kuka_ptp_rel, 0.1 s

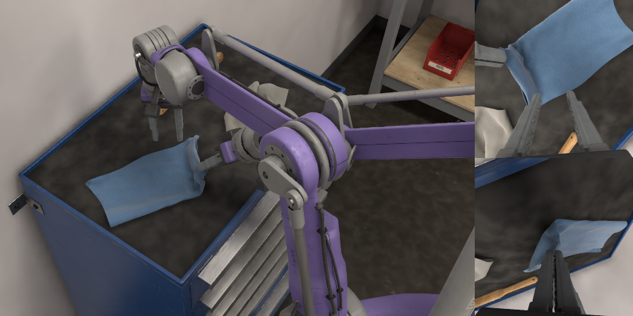R joints -53 16 117 -2 48 32, 372 324 1029, 38 51 -77, -43 83 35, 2. L joints 25 17 101 2 88 -37, 458 393 1045, -2 -2 -100, 20 98 -2, 41. Torso joints 332. Camera -391 416 1974, 63 -13 -77, -18 -98 2

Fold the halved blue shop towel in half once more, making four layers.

R: PTP_REL {A1 0.00, A2 -0.06, A3 0.00, A4 0.00, A5 -0.01, A6 0.00}
R: GRIP(0.0)
L: PTP_REL {A1 -1.37, A2 -0.48, A3 0.19, A4 0.03, A5 -0.01, A6 5.26}
L: GRIP(42.7)
